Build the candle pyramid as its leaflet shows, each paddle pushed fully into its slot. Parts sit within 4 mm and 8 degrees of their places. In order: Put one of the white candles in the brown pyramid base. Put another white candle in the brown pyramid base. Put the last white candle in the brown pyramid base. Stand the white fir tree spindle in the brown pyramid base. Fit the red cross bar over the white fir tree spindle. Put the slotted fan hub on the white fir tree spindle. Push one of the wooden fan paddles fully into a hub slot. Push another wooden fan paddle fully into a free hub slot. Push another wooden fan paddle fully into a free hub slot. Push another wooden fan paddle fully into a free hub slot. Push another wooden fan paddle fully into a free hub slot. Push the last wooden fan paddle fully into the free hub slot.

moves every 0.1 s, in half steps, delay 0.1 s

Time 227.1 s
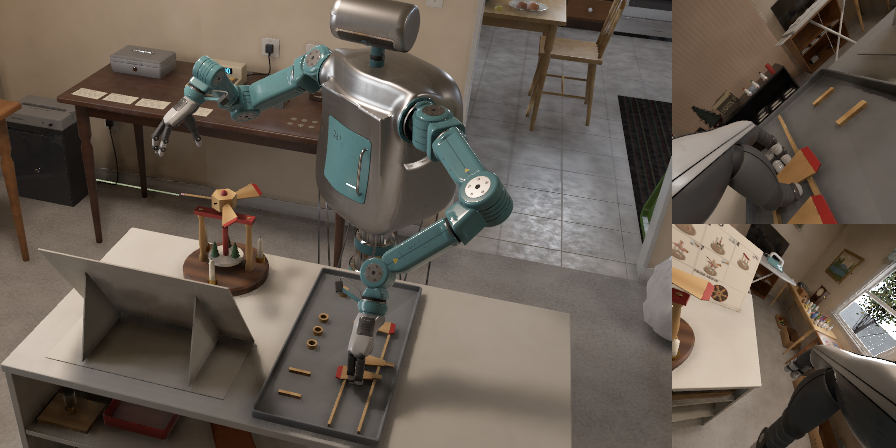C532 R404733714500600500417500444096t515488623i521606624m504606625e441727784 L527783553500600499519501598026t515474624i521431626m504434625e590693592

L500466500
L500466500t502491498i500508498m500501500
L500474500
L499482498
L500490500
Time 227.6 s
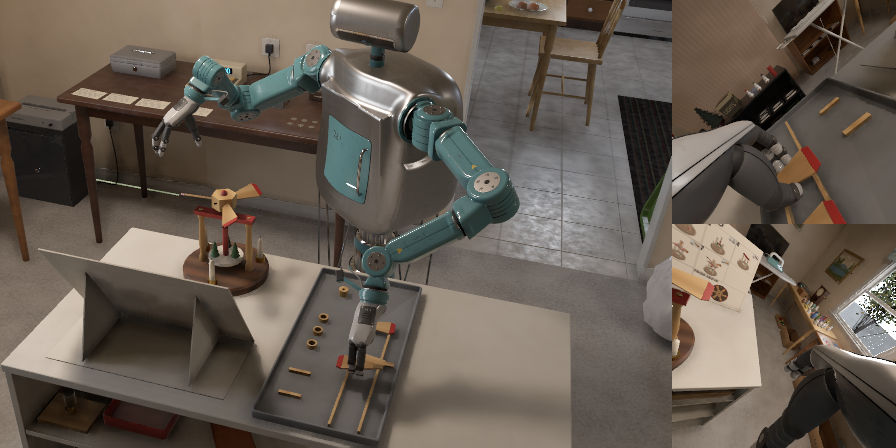C532 R404733714500600500417500444096t515488623i521606624m504606625e441727784 L527776553499600499519501598026t515474624i521432626m504433625e594691593

hold
hold
hold
hold
L479488511497504499500
L456474525495510498500
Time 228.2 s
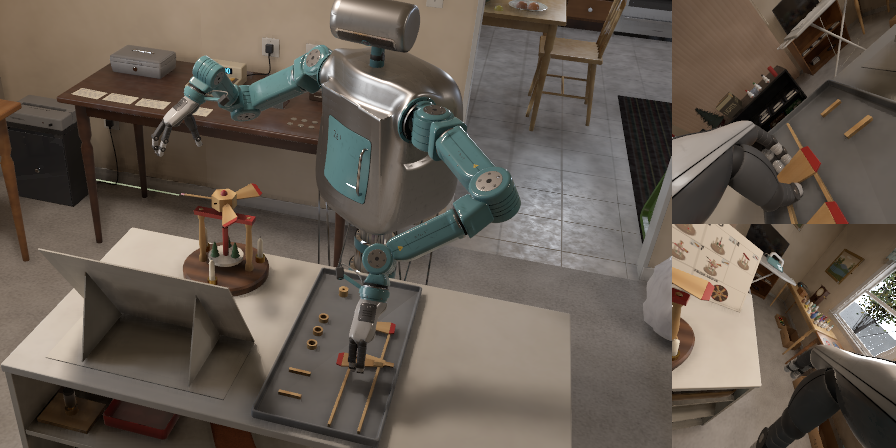C532 R404733714500600500417500444096t515488623i521606624m504606625e441727784 L527774553500600499519501598026t515474624i521432626m504433625e594691593

L438458541492516497500
L428448553492518497500
L427442560493518499500e461484489
L429442563492518502500
L433442566492520502500
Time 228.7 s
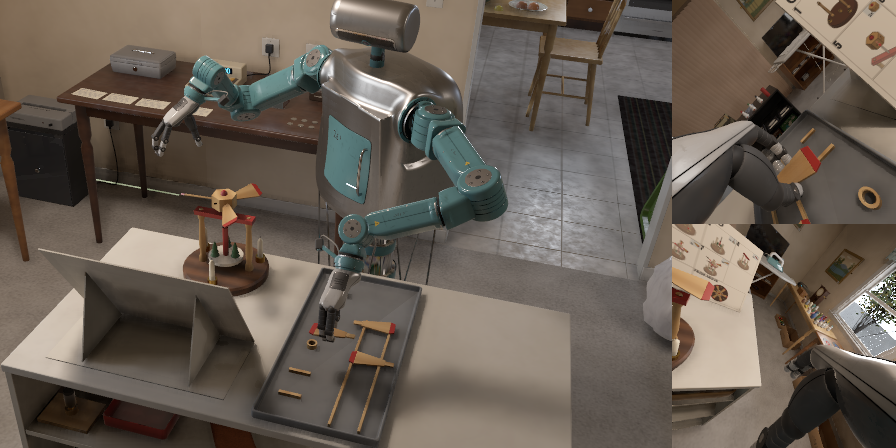C532 R404733714500600500417500444096t515488623i521606624m504606625e441727784 L510762565500600492533507594026t515474624i521432626m504433625e587689591

L435444571493520504500
L436444573493518504500
L439446574493518504500e445480494
L440448576495518503500e444478495
L442448579496518505500e441476499
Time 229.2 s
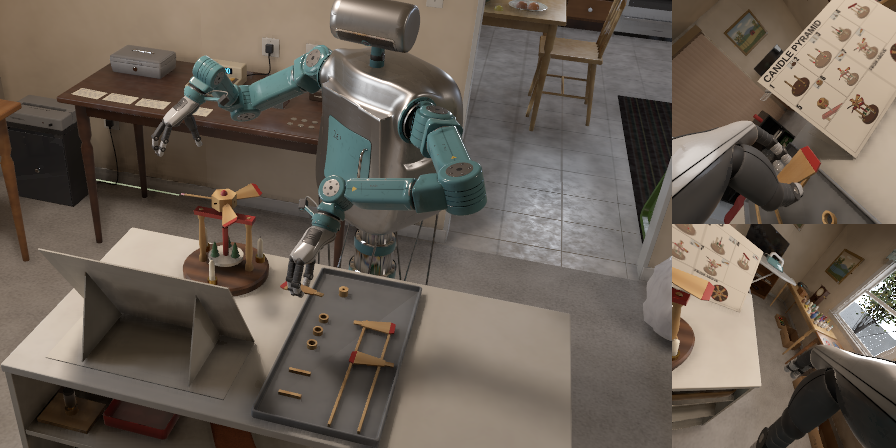C532 R404733714500600500417500444096t515488623i521606624m504606625e441727784 L493747584495599485548515586026t515474624i521432626m504433625e576685589

L441450582494518505500e431478502
L444454583494518505500e428476505
L444458583494520505500e427480511
L443454586495520507500e425474516
L447462590495518507500
